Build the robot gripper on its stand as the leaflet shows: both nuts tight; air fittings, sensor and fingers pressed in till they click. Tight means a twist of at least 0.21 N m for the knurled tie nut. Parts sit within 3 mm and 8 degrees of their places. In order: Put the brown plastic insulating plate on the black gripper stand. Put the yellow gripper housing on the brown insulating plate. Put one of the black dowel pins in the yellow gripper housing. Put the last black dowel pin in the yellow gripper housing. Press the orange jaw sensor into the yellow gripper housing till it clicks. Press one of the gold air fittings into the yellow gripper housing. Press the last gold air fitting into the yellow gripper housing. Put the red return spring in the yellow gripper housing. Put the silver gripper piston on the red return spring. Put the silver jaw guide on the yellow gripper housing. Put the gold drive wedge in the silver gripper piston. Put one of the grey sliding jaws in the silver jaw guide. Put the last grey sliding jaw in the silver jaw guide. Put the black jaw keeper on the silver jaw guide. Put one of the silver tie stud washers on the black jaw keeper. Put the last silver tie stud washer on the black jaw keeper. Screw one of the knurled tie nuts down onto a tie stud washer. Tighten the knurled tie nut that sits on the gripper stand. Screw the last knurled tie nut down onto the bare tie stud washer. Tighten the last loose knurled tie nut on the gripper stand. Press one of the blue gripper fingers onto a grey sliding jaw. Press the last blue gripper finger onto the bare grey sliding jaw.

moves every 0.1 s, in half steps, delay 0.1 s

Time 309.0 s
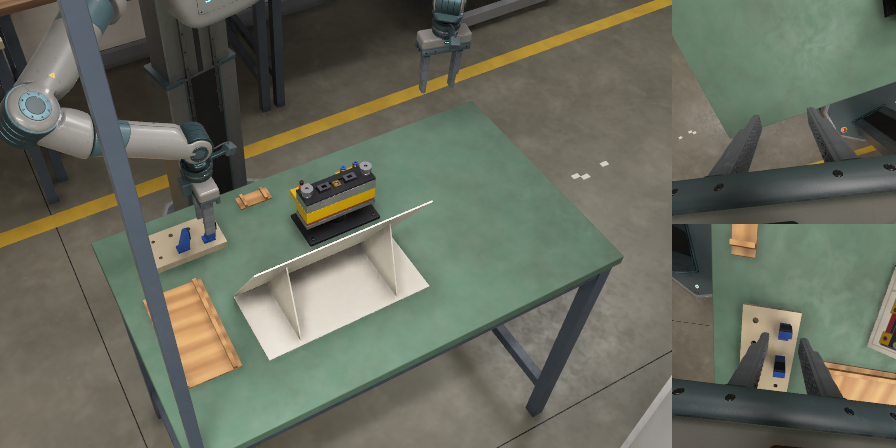C550 R432856544499600500547500412044e363747518 L575831641500600500404500471068e586734721

R499560502e522530499
R499552502e519526500
R499536502e514518499
R499522502e507512500
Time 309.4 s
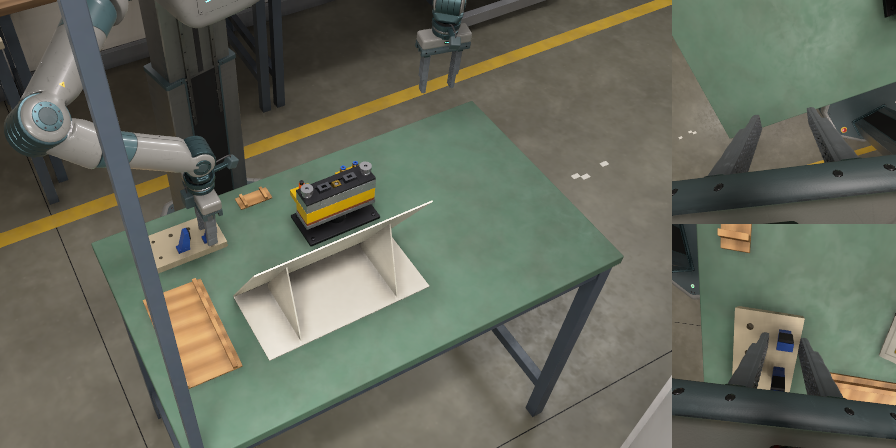C550 R432867544499600500548501412044e366752518 L575831641500600500404500471068e587734721

R499510502e503506499
Re503502499
hold
hold
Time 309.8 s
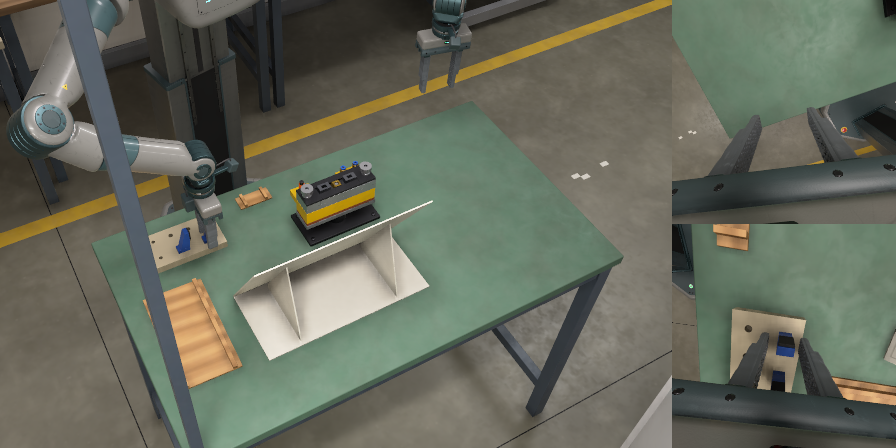C550 R432870544499600500548500412044e367754519 L575831641500600500404500471068e586734721

R499498502500500500460
R499498502500500500460
R499498502500500500462
hold
hold
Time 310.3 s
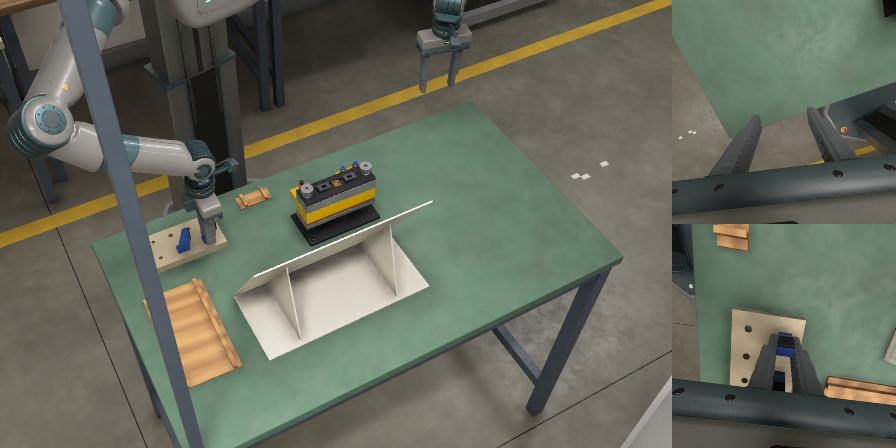C550 R432870544499600500548500412018e367754519 L575831641500600500404500471068e587734721

hold
R497484501
R497464501
R497434501
R499410502
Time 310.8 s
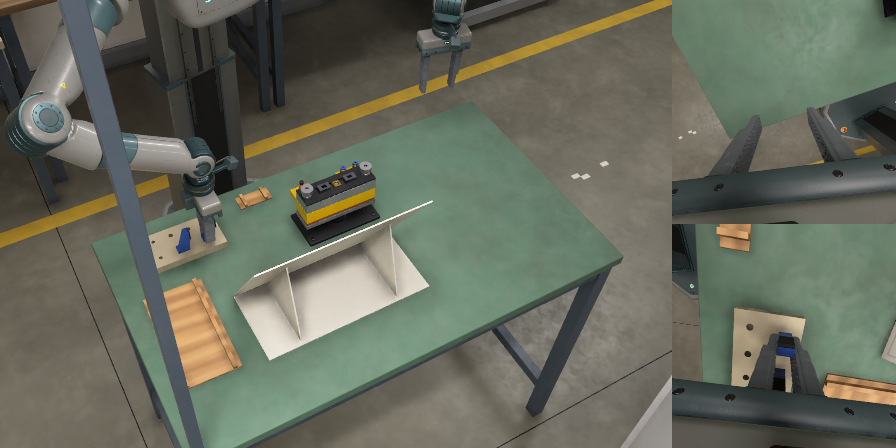C550 R432868544499600500548500412018e366753519 L575831641500600500404500471068e587734721

R499412502e480452498
R499430502e485462498
R497458501e497474498
hold
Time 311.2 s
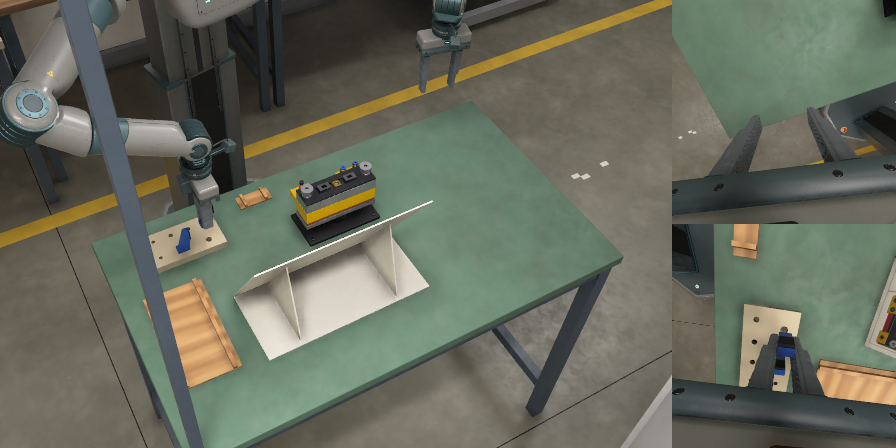C550 R432853544500600500548500412018e362746519 L575831641500600500404500471068e586734721

hold
hold
hold
R513490505
R533480511
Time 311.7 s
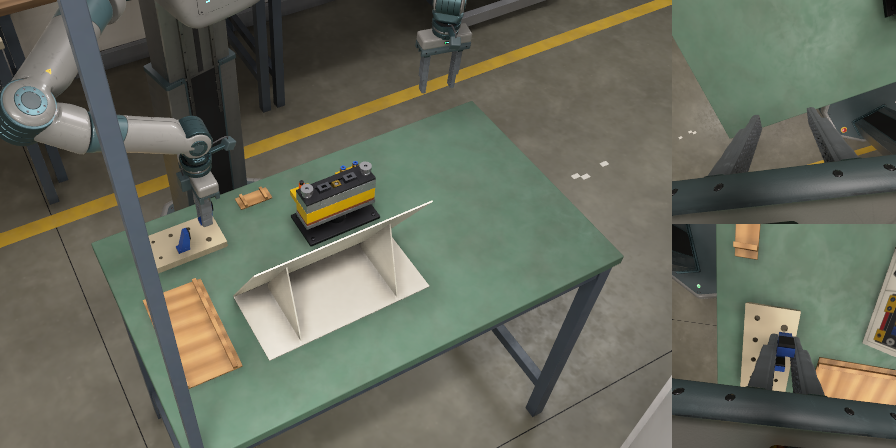C550 R432852544499600500548500412018e362744518 L575831641500600500404500471068e586734721

R569462518
R601446526
R628432532e630476477
R642424538e650466483
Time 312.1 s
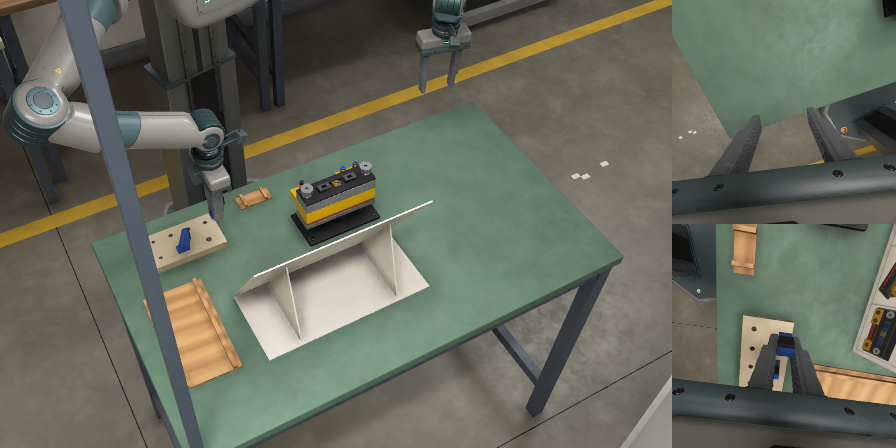C550 R441847546499600500547500412018e371743516 L575831641500600500404500471068e587734721

R649420540499498497500e654462492
R650418541e653456501
R651418539
R651418539
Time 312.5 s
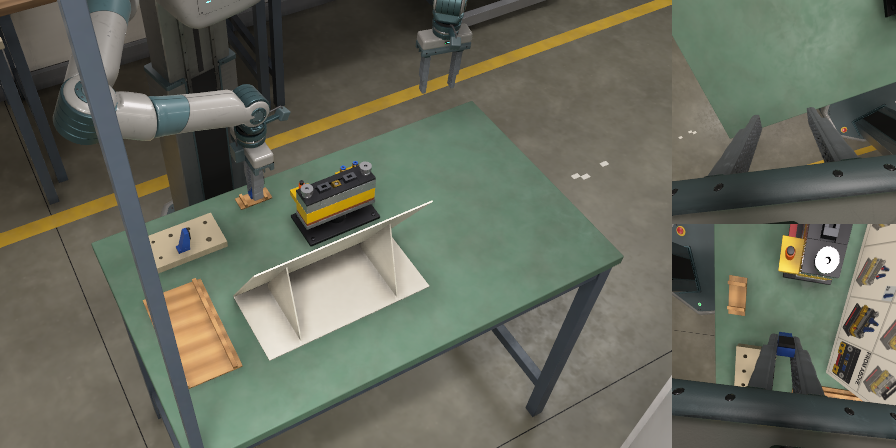C550 R465835552500600500548500412018e395738514 L575831641500600500404500471068e587734721

R651424539500498500500
R645440538
R608502530
R563564519e570544523
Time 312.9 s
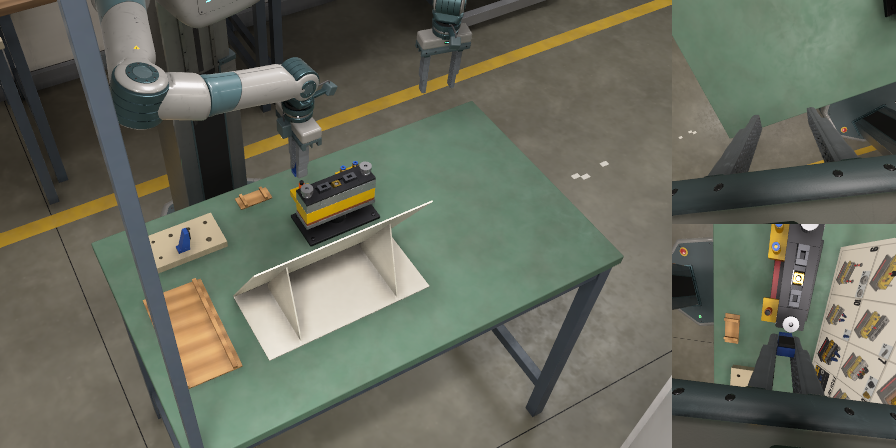C550 R487824557499600500549500413018e420731518 L575831641500600500404500471068e586734721

R523590509
R502578501
R497546498
R496522500
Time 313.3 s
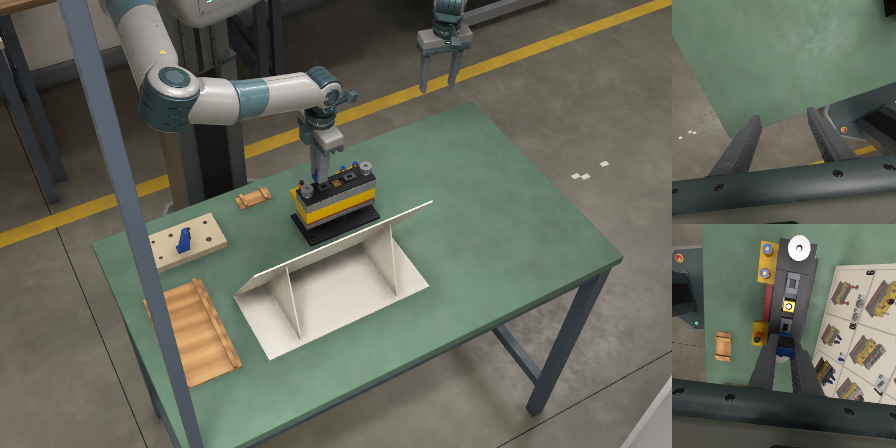C550 R499832561499600500549500413018e429738521 L575832642500600500404500471068e586734721

hold
hold
hold
hold
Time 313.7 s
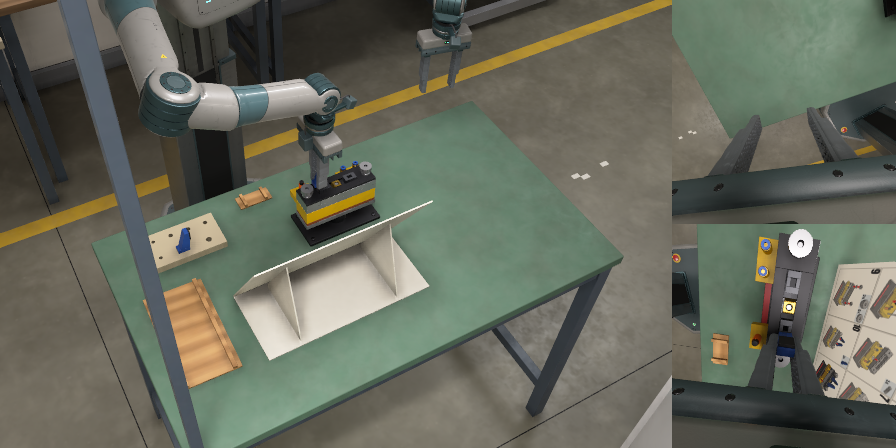C550 R499836561500600500549500413018e429740521 L575831642500600500404500471068e586734721

hold
hold
R494498499
hold
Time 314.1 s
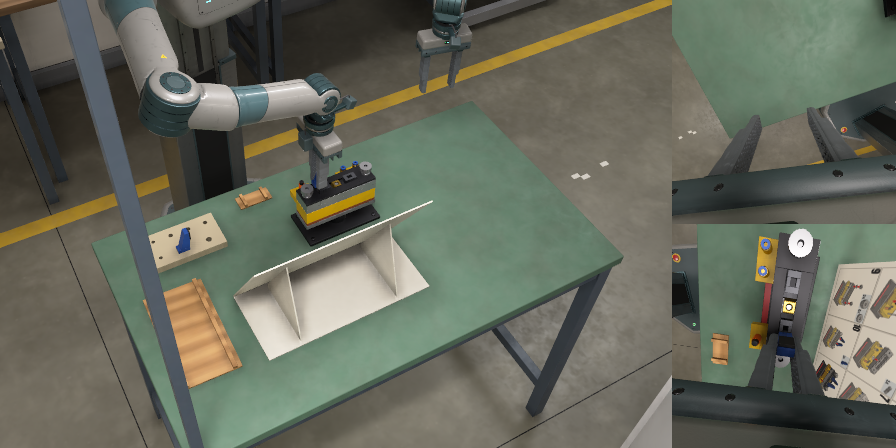C550 R499836560500600500549500413018e429740521 L575831641500600500404500471068e586734721

hold
hold
R507498504
R517498510500502500500
R518500513
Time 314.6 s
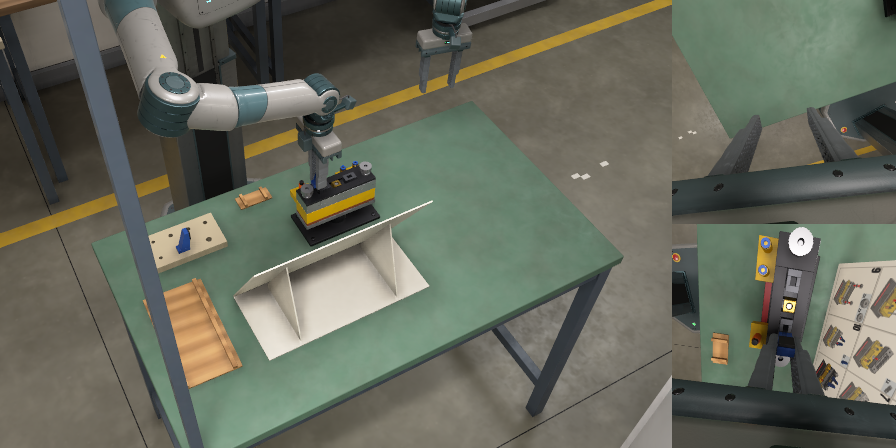C550 R499836560500600500549500413018e429740521 L575831642500600500404500471068e586734721

R514502511
R506502506
R501504503
R497506501
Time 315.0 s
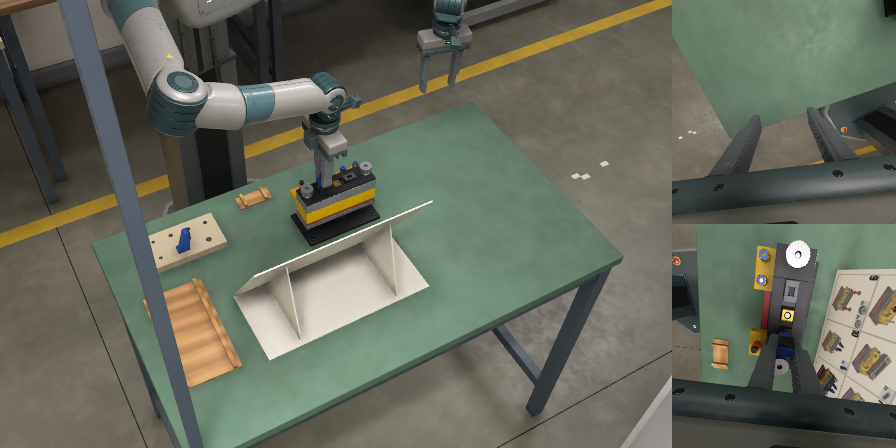C550 R502837562499600500548500412018e432741523 L575832642500600500404500471068e586734721

R497508501
R496510500
R496512500
R494514499
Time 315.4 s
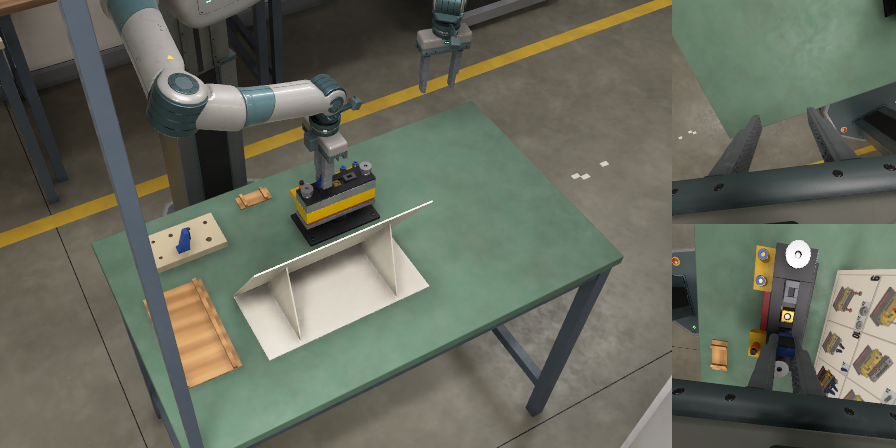C550 R502838562500600500548500412018e432742523 L575831641500600500404500471068e586734721

R494514499
R496512500
R497510501
hold
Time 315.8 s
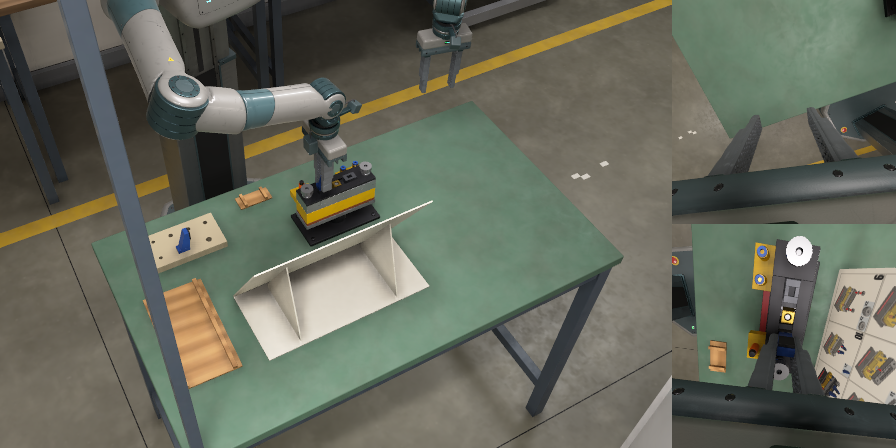C550 R501840562500600500548500412018e432744523 L575831642500600500404500471068e586734721

hold
hold
R496504500
R496500500
R496496500
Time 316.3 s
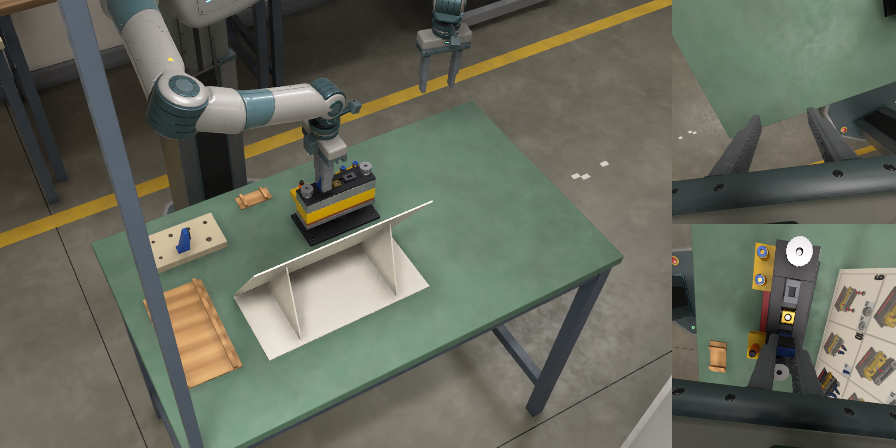C550 R502841562500600500548500412018e432744523 L575831642500600500404500471068e586734721

R496494500
hold
hold
hold
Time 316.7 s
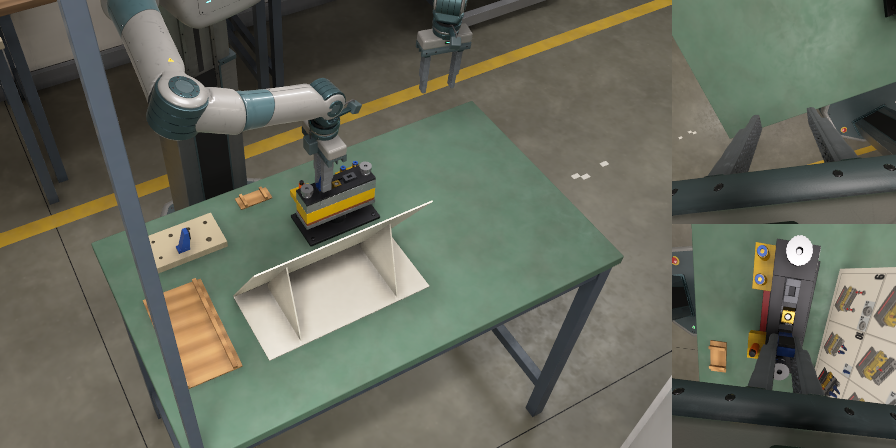C550 R501841562500600500548500412018e432744523 L575832641500600500404500471068e586734721

R497494501500500500515
R497494501500500500511
hold
hold
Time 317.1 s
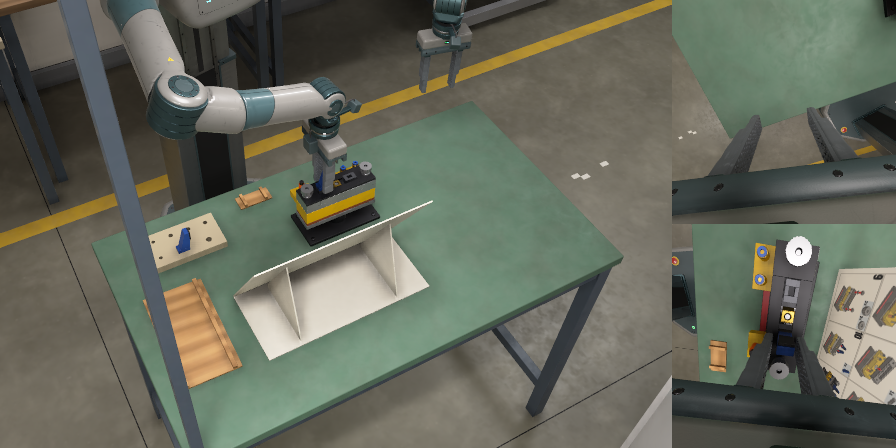C550 R501840562500600500548500412029e432743523 L575831642500600500404500471068e586734721

R496492500500502500500
R494476499500504500500
R488446497500512500500
R477410496500522500500e475442487 Le503500495
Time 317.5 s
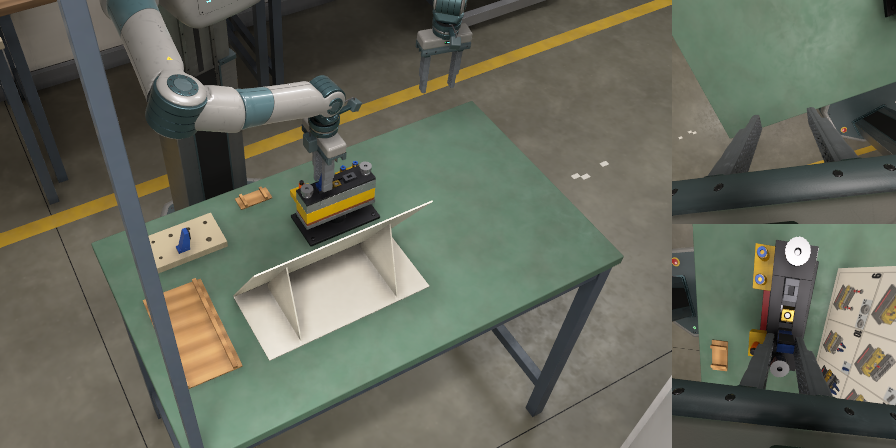C550 R501839562499600500547500412029e431743523 L575832641500600500404500471068e586734721

R454410487500546500500e452440478
R422444479500578500500
R396488471500606500500
R383520465500622500500
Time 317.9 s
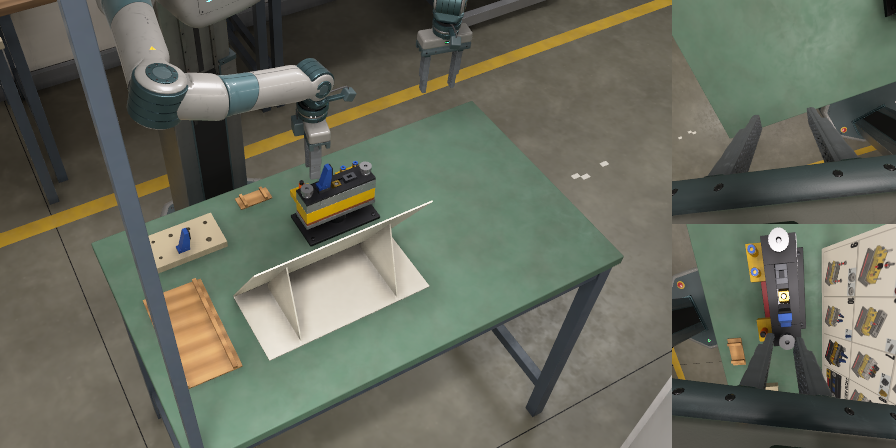C550 R493826559500600500519500402029e424734520 L575832642499600500404499471068e586734721

R378534462500628500514
R377540464500630500500e374536481
R376540466500630500500e374530488
R378540467500630500500
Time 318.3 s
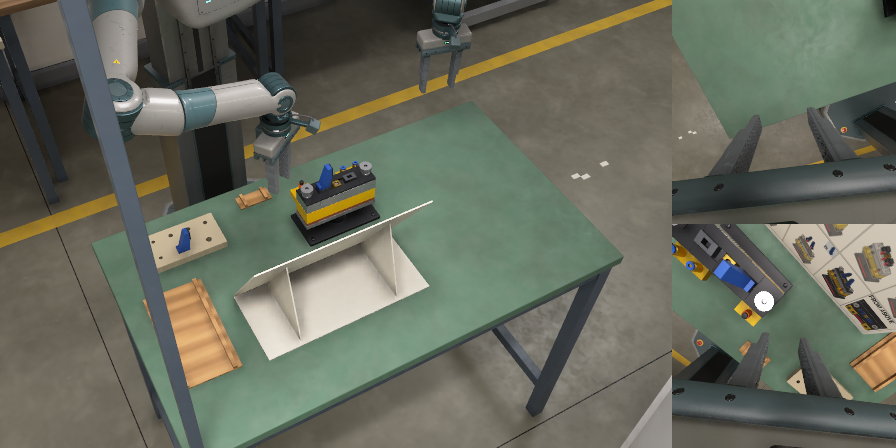C550 R474831553500600500449500414043e404739515 L575831641500600500404500471068e586734721

R378542467500630500500
R378542467500630500500
R376542466500630500500e366532518
R377540464502630501500e365522524
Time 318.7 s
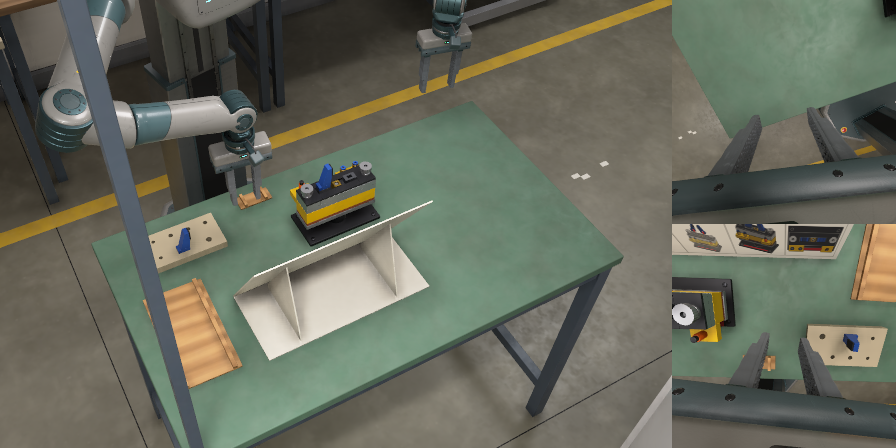C550 R454838547501600500404501472043e382744515 L575831642500600500404500471068e586734721

R377540464502628501500e369518531
R379540465500628500500e372516538
R381540466499626502500e379514542
R386538469499620502500e388506543
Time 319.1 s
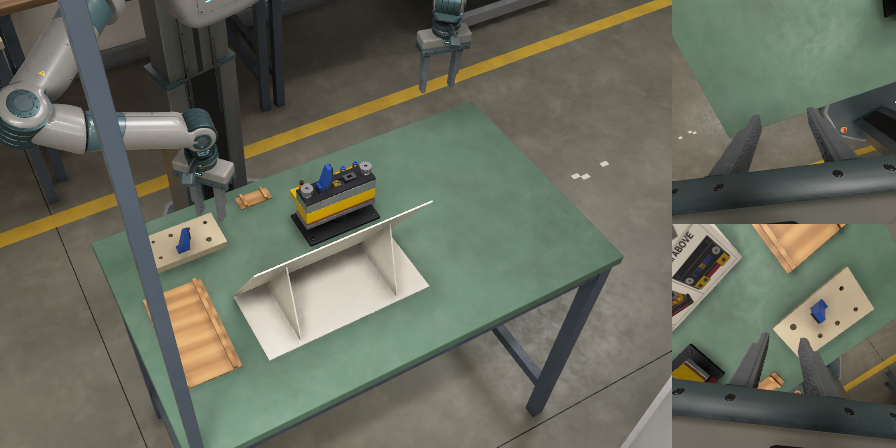C550 R434845541501600500410500544043e359748520 L575831641500600500404500471068e586734721

R404532473500602500500e412500538
R428524480500578500500
R454514487500550500500
R475508495
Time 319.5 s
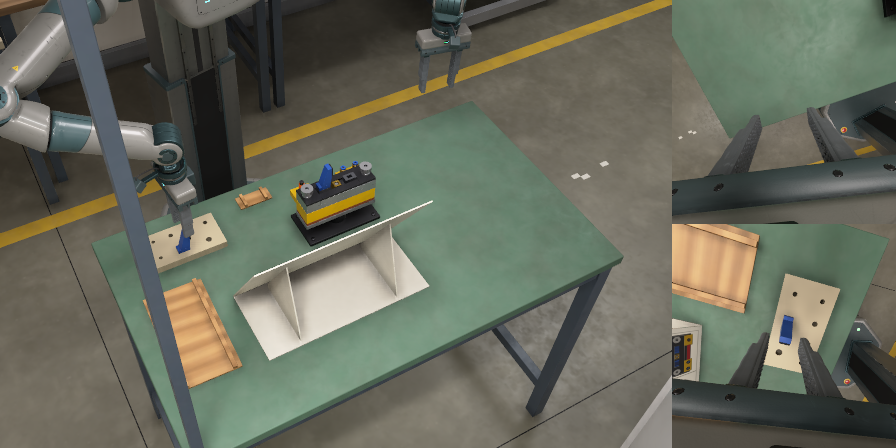C550 R419851537501600500447500585043e343748526 L575831641500600500404500471068e586734721

hold
hold
R499498502
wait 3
R501498503
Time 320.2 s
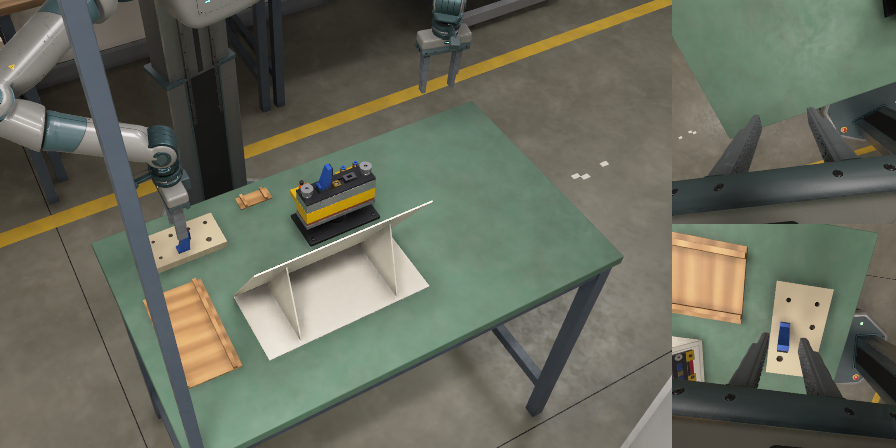C550 R417851536501600500453500588043e340748528 L575831641500600500404500471068e587734721

R502498504
hold
hold
hold
R499508502
